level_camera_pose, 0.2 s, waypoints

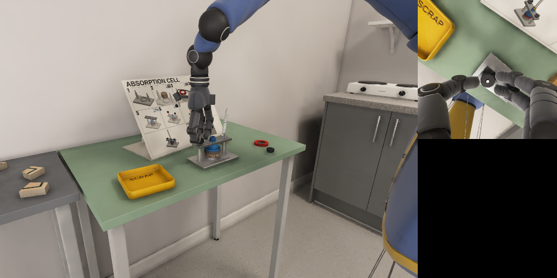R -28 271 773, 0 100 0, 27 0 96, 28, tips 0 -26 158, 15 24 160, -15 24 160. Base. Camera 359, 0 33 94, 100 -1 0
R493568443500600500527500596028t500500500i500500500m500500500 B500500500

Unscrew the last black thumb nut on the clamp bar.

R493568443500600500589500545029t500499500i500501500
